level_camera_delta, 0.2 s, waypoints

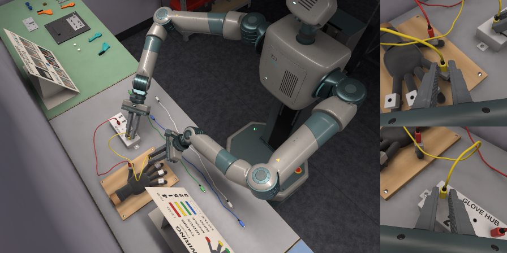R -346 1178 697, -27 64 -71, -93 0 36, 19. L -229 1165 567, -76 64 -6, -8 0 100, 19. Camera 2032, -4 85 53, 100 5 0

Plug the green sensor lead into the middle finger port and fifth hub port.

R509456562527487503499 L553459492490512477500
